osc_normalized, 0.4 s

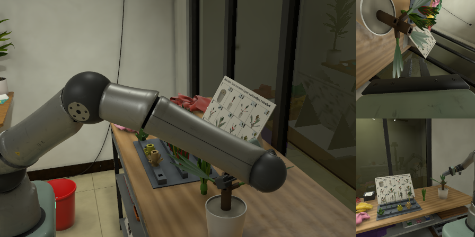R 641 -171 261, 35 86 -37, -33 48 81, 19. Base. Camera 229 -918 703, 26 89 -37, 96 -29 -2

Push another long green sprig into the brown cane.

[-0.006, 0.557, 0.131, -0.385, 0.184, -0.044, 0.65, 0.000, 0.000, 0.000]
